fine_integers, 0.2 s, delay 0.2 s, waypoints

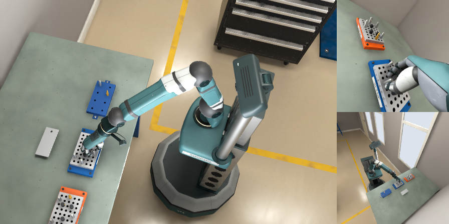R 469 391 932, 0 0 -100, 74 67 0, 16, tips 15 32 125, 24 62 126, 7 63 125. Base. Camera 111 931 2451, 7 -48 -87, -94 -33 10
46929,39130,93156,-12758,-28707,-36,1604,1511,3180,12479,2445,6238,12559,668,6329,12509,0,0,0

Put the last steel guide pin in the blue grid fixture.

47028,38922,94475,-12730,-28699,-49,1791,1521,3054,12485,2391,6270,12556,667,6260,12503,-1,0,0
